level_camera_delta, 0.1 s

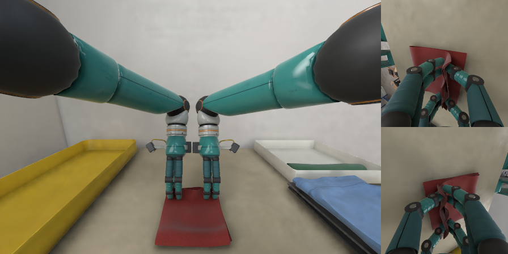R 53 257 308, 0 91 -42, 0 -42 -91, 0, tips 0 -9 146, 12 4 148, -12 7 148. L -41 256 307, -1 91 -42, 1 42 91, 0, tips 0 9 147, 12 -8 148, -12 -9 149. Base. Head 0 14. Camera 288, 0 25 97, 100 0 0

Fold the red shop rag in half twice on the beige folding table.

R501501502504500500500t500505497i500497497m500497497 L499501502503500500499t500494496i500505496m500505496 B500500500
